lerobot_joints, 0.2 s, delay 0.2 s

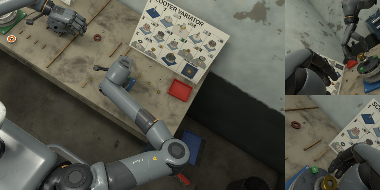R joints 69 59 -80 119 42 -62 75, 573 -59 135, -1 1 -100, 97 23 0, 44, tips 17 17 123, 26 76 124, 6 77 125, -13 40 66. L joints 37 69 -33 93 136 -53 -67, 598 190 186, 16 -51 -84, -25 81 -54, 31, tips 17 -23 123, 26 -70 124, 6 -71 125, -15 -71 121. Torso joints 667. Base. Camera 103 -277 1106, 41 7 -91, 52 -84 17
{"right_j1.pos": 68.7, "right_j2.pos": 58.9, "right_j3.pos": -79.9, "right_j4.pos": 118.6, "right_j5.pos": 42.4, "right_j6.pos": -62.4, "right_j7.pos": 74.6, "right_grip.pos": 45, "right_thumb_x.pos": 16.7, "right_thumb_y.pos": 16.7, "right_thumb_z.pos": 123.3, "right_index_x.pos": 26.2, "right_index_y.pos": 76.4, "right_index_z.pos": 124.5, "right_middle_x.pos": 5.6, "right_middle_y.pos": 77.0, "right_middle_z.pos": 124.7, "right_ring_x.pos": -13.1, "right_ring_y.pos": 40.4, "right_ring_z.pos": 66.3, "left_j1.pos": 37.4, "left_j2.pos": 68.6, "left_j3.pos": -32.7, "left_j4.pos": 92.8, "left_j5.pos": 136.3, "left_j6.pos": -53.3, "left_j7.pos": -67.5, "left_grip.pos": 32, "left_thumb_x.pos": 16.8, "left_thumb_y.pos": -22.8, "left_thumb_z.pos": 123.5, "left_index_x.pos": 25.7, "left_index_y.pos": -70.4, "left_index_z.pos": 124.4, "left_middle_x.pos": 5.6, "left_middle_y.pos": -70.6, "left_middle_z.pos": 124.8, "left_ring_x.pos": -14.7, "left_ring_y.pos": -71.1, "left_ring_z.pos": 121.1, "t1.pos": 667.1, "forward.pos": 0.0, "left.pos": 0.0, "turn_left.pos": 0.0}

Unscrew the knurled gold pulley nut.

{"right_j1.pos": 70.1, "right_j2.pos": 46.1, "right_j3.pos": -79.0, "right_j4.pos": 113.0, "right_j5.pos": 41.7, "right_j6.pos": -92.3, "right_j7.pos": 108.9, "right_grip.pos": 45, "right_thumb_x.pos": 16.8, "right_thumb_y.pos": 16.3, "right_thumb_z.pos": 123.4, "right_index_x.pos": 26.6, "right_index_y.pos": 76.4, "right_index_z.pos": 124.4, "right_middle_x.pos": 5.6, "right_middle_y.pos": 77.0, "right_middle_z.pos": 124.6, "right_ring_x.pos": -13.2, "right_ring_y.pos": 40.3, "right_ring_z.pos": 66.3, "left_j1.pos": 37.4, "left_j2.pos": 68.5, "left_j3.pos": -32.7, "left_j4.pos": 92.7, "left_j5.pos": 136.3, "left_j6.pos": -53.3, "left_j7.pos": -67.6, "left_grip.pos": 32, "left_thumb_x.pos": 16.7, "left_thumb_y.pos": -22.8, "left_thumb_z.pos": 123.5, "left_index_x.pos": 25.8, "left_index_y.pos": -69.8, "left_index_z.pos": 124.3, "left_middle_x.pos": 5.6, "left_middle_y.pos": -70.4, "left_middle_z.pos": 124.8, "left_ring_x.pos": -15.1, "left_ring_y.pos": -71.0, "left_ring_z.pos": 121.1, "t1.pos": 667.9, "forward.pos": 0.0, "left.pos": 0.0, "turn_left.pos": 0.0}
